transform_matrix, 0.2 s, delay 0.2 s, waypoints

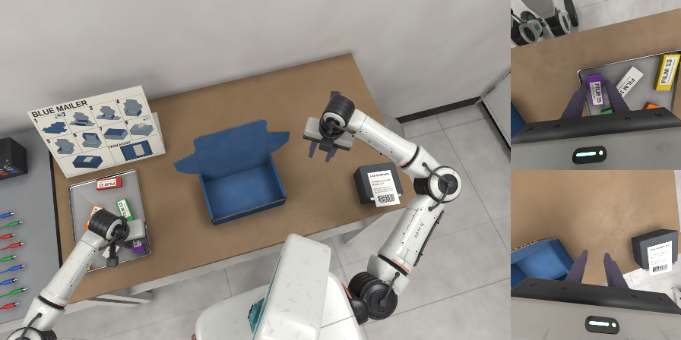R 460 -296 162, 0 0 -100, -58 -82 0, 40. L 411 318 23, 1 -1 -100, 9 100 -1, 46. Base. Camera 97 40 1181, 35 -12 -93, -31 -95 1
right matrix: 0.815 -0.579 0.003 0.460 -0.579 -0.815 -0.002 -0.296 0.003 0.000 -1.000 0.162; gripper: 0.040
left matrix: -0.996 0.090 0.007 0.411 0.090 0.996 -0.009 0.318 -0.007 -0.009 -1.000 0.023; gripper: 0.046
base: 0.000 0.000 0.000

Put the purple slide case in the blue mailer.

right matrix: 0.818 -0.575 0.004 0.462 -0.575 -0.818 0.000 -0.295 0.003 -0.002 -1.000 0.161
left matrix: -0.996 0.086 -0.001 0.410 0.086 0.996 -0.001 0.318 0.001 -0.001 -1.000 0.019; gripper: 0.028
base: -0.001 0.000 0.000
